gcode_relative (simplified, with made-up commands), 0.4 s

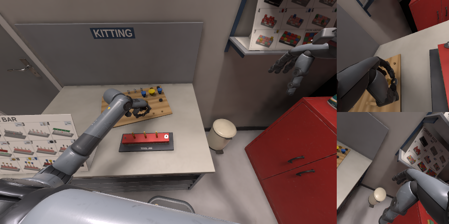R 521 -295 1266, 0 0 -100, 100 0 0, 96, tips 17 -13 122, 29 106 123, 6 107 125, -18 107 121. L 546 240 938, 1 0 -100, -81 59 -1, 7, tips 17 -29 108, 25 -60 109, 6 -45 65, -13 -42 58. Base. Head 10 50. Camera 126 13 1500, 63 11 -77, 17 -98 0

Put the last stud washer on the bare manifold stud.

T2 G91 G1 X-84.0 Y32.8 Z6.2 A-0.2 B-0.1 C3.3 S0.0
